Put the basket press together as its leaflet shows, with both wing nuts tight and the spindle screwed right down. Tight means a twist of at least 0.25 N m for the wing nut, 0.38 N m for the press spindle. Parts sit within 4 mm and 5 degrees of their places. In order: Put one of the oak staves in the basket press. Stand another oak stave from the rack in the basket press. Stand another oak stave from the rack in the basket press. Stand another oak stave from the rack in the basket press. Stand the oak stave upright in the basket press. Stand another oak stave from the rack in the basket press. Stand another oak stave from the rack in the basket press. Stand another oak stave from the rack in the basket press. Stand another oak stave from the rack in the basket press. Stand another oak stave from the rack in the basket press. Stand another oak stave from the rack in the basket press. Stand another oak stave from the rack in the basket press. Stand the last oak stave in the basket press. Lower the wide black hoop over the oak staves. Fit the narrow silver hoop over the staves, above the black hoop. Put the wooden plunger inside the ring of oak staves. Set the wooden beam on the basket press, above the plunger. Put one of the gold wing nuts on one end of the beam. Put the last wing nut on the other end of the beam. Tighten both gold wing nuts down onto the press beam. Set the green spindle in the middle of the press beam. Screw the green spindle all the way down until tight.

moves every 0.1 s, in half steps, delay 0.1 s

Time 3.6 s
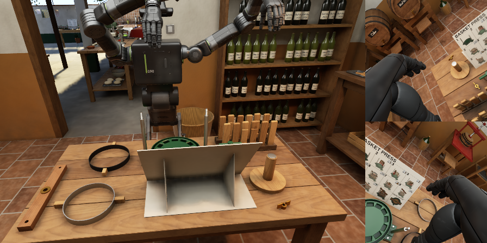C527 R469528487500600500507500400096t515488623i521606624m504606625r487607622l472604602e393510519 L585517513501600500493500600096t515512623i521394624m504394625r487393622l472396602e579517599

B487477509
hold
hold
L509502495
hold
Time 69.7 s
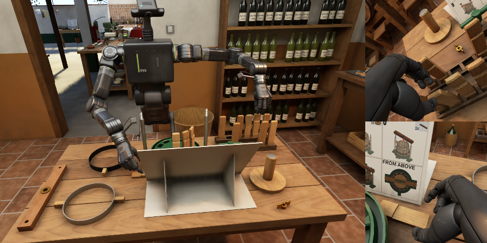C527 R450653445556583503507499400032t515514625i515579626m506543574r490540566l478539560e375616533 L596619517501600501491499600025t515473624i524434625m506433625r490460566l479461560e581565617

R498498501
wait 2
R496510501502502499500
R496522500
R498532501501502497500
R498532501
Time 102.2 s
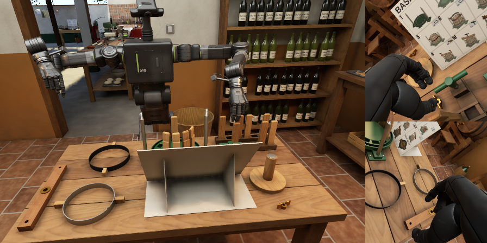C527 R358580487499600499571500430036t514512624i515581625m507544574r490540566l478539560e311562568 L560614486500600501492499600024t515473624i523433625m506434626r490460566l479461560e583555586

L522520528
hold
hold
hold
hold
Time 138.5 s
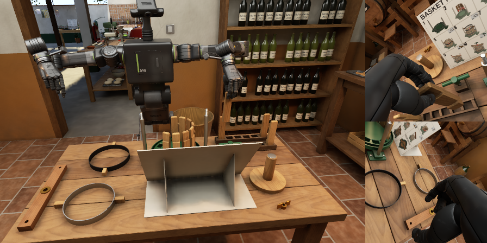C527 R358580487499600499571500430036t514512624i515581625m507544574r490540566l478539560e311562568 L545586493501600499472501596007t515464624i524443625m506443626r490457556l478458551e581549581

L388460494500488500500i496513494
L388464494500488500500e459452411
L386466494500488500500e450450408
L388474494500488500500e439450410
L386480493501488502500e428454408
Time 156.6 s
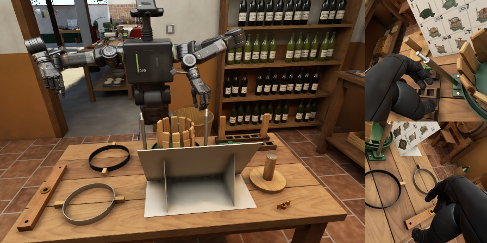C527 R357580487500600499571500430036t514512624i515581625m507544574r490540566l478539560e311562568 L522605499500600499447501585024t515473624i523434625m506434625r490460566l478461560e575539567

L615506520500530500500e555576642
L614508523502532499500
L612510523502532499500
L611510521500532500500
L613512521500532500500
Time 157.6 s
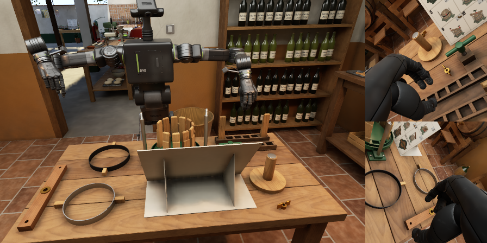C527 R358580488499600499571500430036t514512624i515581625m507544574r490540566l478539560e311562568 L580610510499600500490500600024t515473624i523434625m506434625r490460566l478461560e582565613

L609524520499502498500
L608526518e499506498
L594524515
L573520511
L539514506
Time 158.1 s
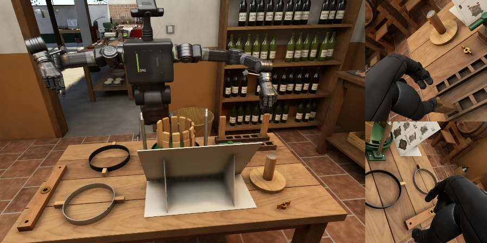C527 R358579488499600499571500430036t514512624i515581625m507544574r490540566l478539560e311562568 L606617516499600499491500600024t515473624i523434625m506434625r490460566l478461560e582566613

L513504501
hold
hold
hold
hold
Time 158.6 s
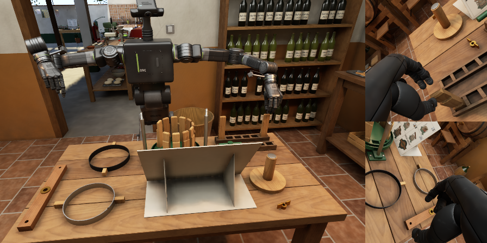C527 R358580488499600499571500430036t514512624i515581625m507544574r490540566l478539560e311562568 L609618516500600500491500600024t515473624i523434625m506434625r490460566l478461560e582566613

L497500499
L495500498
hold
hold
hold
L499522498502500499500
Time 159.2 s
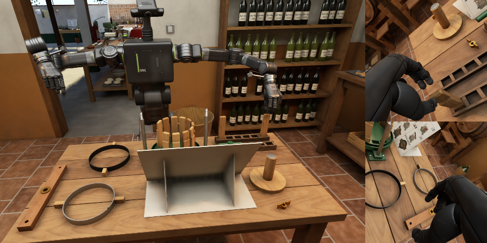C527 R358580488499600499571500430036t514512624i515581625m507544574r490540566l478539560e311562568 L609618516500600500491500600024t515473624i523434625m506434625r490460566l478461560e582566613

L501544497502502499500t500498500i500503500m501503500
L499554498t500496500i500505500m501505500e505484490
L499546498i500505500m500505500e503482490
L497530499t500497501i500506500m500505500
L499510498t500497501i500506500m500505500
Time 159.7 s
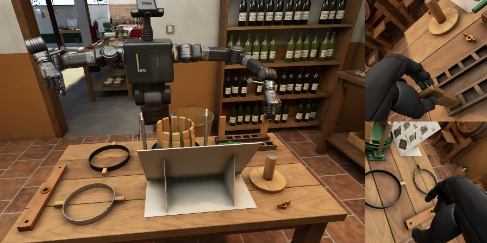C527 R358580488499600499571500430036t514512624i515581625m507544574r490540566l478539560e311562568 L609629516500600501492499600016t515469624i524439626m506439625r490460566l478461560e583562610

Lt500496500i500506500m500505500
Lt500494500i500506500m500506500
Lt500498499i500501499m500506499
Lt501489497i499505498m499504498r500500499l501500499
Lt502479492i498509496m499507495r500500497l501500497
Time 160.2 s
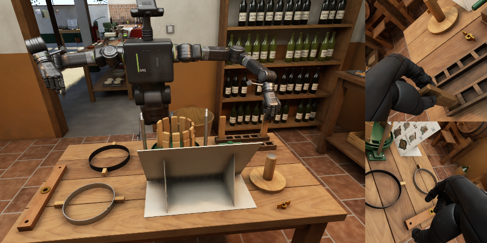C527 R358580488499600499571500430036t514512624i515581625m507544574r490540566l478539560e311562568 L609629516500600500492500600009t515468625i524444626m507445626r490460566l478461560e583562610

L499496498t503471488i497513494m499510493
L500480500t503473489m499511494r500500497l501500497
L500464500i497514495m499512494r500500497
L497456499l500500498
L497458499r500500497l500500498
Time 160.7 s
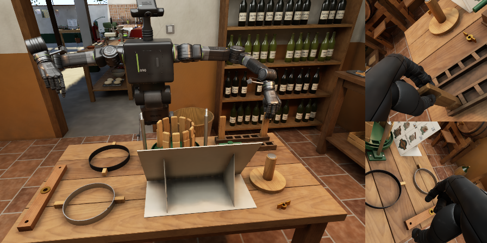C527 R358580488499600499571500430036t514512624i515581625m507544574r490540566l478539560e311562568 L609625516500600500492500600007t515465624i524444626m506444625r490460561l479460556e582563611

L500474500
L500490500r500499497l500499498
hold
hold
L477482479500496500500i497514494r500499498l500499498
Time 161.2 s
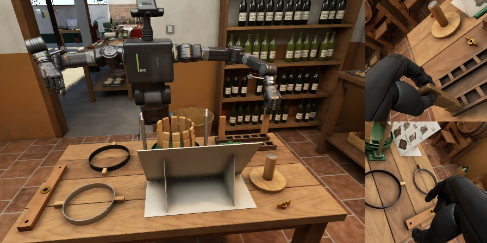C527 R358580488499600499571500430036t514512624i515581625m507544574r490540566l478539560e311562568 L609621516500600500492500600007t515466624i524445626m507444625r490459558l478459553e582563612

L452464459500492500500
L430450441500482500500
L419448435500474500500i496513494r499498499
L415446434500468500500
L413446435500468500500
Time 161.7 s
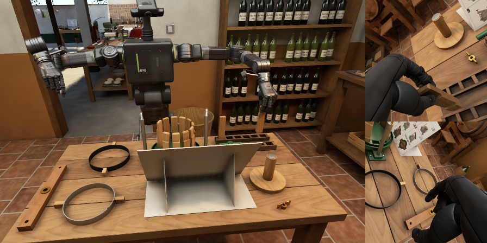C527 R358580488499600499571500430036t514512624i515581625m507544574r490540566l478539560e311562568 L594611504500600500478500598006t515466624i524445626m507444625r490458556l478459551e583559604

L412448438500466500500
L410450440500466500500
L409452443498466501500
L407452443498468501500
L406450446500468500500
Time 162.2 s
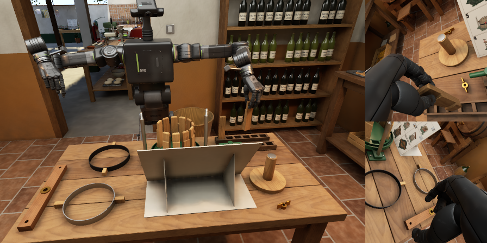C527 R358580487499600499571500430036t514512624i515581625m507544574r490540566l478539560e311562568 L572598489500600500450500587007t515466624i524445626m507444625r490457556l478458551e582550584

L410452449500468500500
L408454450500468500500e456450397
L406460451500468500500e444448395
L403460454500466500500e434450397
L400462457498466501500
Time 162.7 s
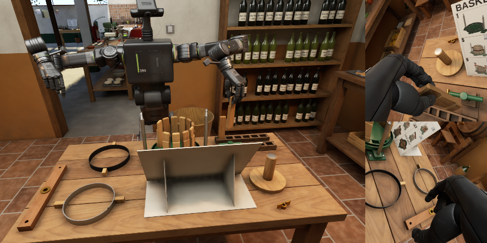C527 R358580487499600499571500430036t514512624i515581625m507544574r490540566l478539560e311562568 L548587475501600500428501569007t515466624i524445626m507444625r490457556l478458551e570538558

L398464462497468499500
L400468468500468500500
L397468471500468500500e405468421
L394468476500468500500e399472427
L391472484500468500500e393468438
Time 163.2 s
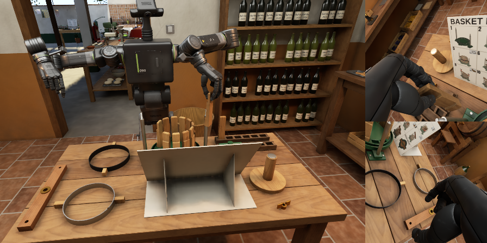C527 R358580487499600499571500430036t514512624i515581625m507544574r490540566l478539560e311562568 L521579466501600499411501545007t515466624i524445626m507444625r490457556l478458551e547530536

L388482492500468500500e383458451
L386490499499468498500t505474489e372450463
L388500505499468498500e373466470
L389512513498468501500e383494470
L394532519498468501500e397520471
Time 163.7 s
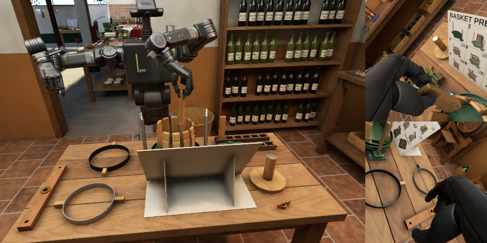C527 R357580487499600499571500430036t514512624i515581625m507544574r490540566l478539560e311562568 L491576464502600499401503517006t515465624i524445626m507444625r490457556l478458551e516522526

L408552527500468500500e414542471
L418568532500470500500e429558472
L437586531500474500500e455580472
L454594526500480500500e469586475
Re499494503 L473594519e482584481
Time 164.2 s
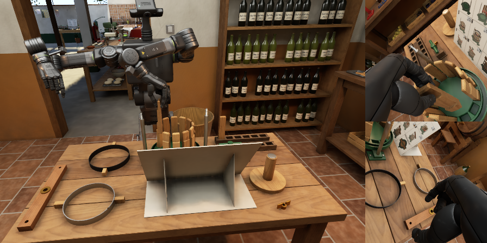C527 R357580487499600499571500430036t514512624i515581625m507544574r490540566l478539560e311563567 L469593471503600500400503491006t515465624i524445626m507444625r490457556l478458551e501538518

L483586513e491570488
L495568508e496560491
L498552507e500548496
L501526504e499526498
L501508504e500510500
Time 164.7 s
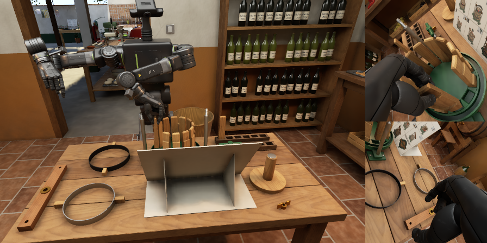C527 R358580487499600499571500430036t514512624i515581625m507544574r490540566l478539560e311562568 L466612473503600500401503488006t515465624i524445626m507444625r490457556l478458551e500552516

hold
hold
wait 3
L505496502
L506496504
hold
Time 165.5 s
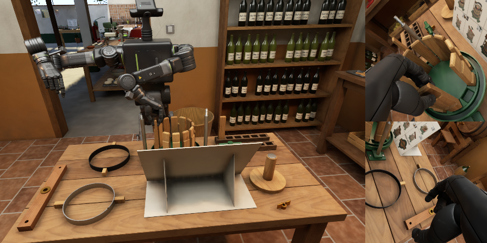C527 R357580487499600499571500430036t514512624i515581625m507544574r490540566l478539560e311562568 L466613473503600500401503488006t515465624i524445626m507444625r490457556l478458551e501552516

hold
hold
L503504503
L505512507
L505518507
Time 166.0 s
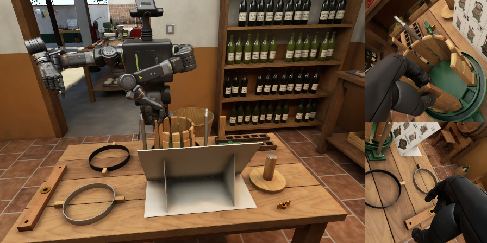C527 R357580487499600499571500430036t514512624i515581625m507544574r490540566l478539560e311562568 L466614474503600500401503488006t515465624i524445626m507444625r490457556l478458551e501553516

L505518507
L502520506
L501522504e497524499
L501526502e498530501
L501528502e498532501
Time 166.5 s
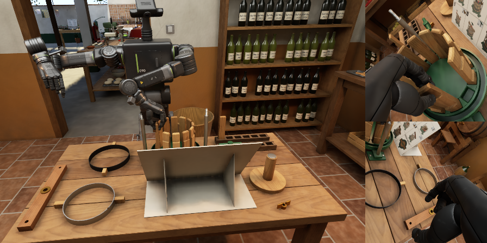C527 R357580487499600499571500430036t514512624i515581625m507544574r490540566l478539560e311562568 L467620474503600500401503488006t515465624i524445626m507444625r490457556l478458551e502558516

L503516501498498501500e496518500
Le498504501
hold
hold
Lt503481493i498511495m499510495
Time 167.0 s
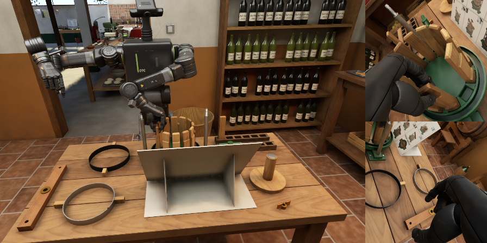C527 R357580487499600499571500430036t514512624i515581625m507544574r490540566l478539560e311562568 L467622474503600499401503488007t515466624i524445625m506444625r490457556l478458551e502560516

Lt501493499i499504499m500503499
Lt500501500i500499500m500499500
L503496501
L503472503t500500499i500499500m500499500
L503446503500504500500t500500499i500498500m500498500e504458500
L508442503500516500500t500504500i500494500m500494500e511438502
L510456505500530500500t500507500i500490500m500492500r500501502l500501501e519440504
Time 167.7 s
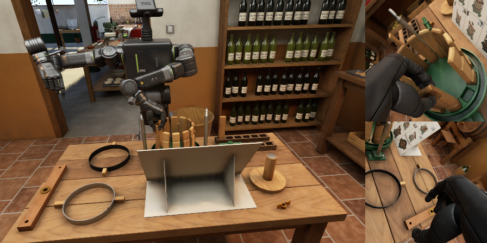C527 R358580487499600499571500430036t514512624i515581625m507544574r490540566l478539560e311562568 L467616474503600499401503490012t515468624i524442626m507441625r490457556l478458551e503553516

L515466505500538500500t500505500i500493500r500502506l501502505e524436508
L517470506501540502500t500501500r500501505l500501504e529444508
L520472507501540502500r501503504l500501503e538458511
L521476509502540499500r501502504l501502503e541466512
L523476508500540500500l501501503
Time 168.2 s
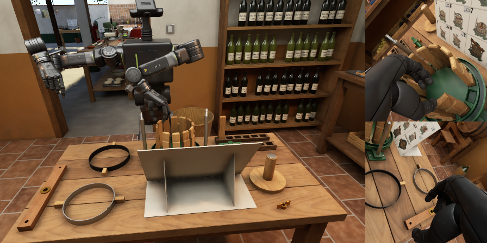C527 R357580487499600499571500430036t514512624i515581625m507544574r490540566l478539560e311562568 L471608475502600499403502524024t515473624i524434626m507434625r490460562l478461556e513540519

L523480508500540500500r500500502
L523480510500540500500r499499501l500500501
L526480511500540500500r499499501l500500501
L527482513500540500500r500499501
L527484513501538502500l500499501
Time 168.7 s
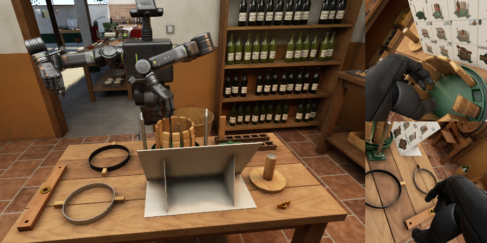C527 R357580487499600499571500430036t514512624i515581625m507544574r490540566l478539560e311562568 L476603477502600498418502557024t515473624i524434626m507434625r490460565l479462559e526534523

L528484511501540502500r500500501
L528486511500540500500
L528488513500540500500
L528488513500538500500
L528490513500540500500
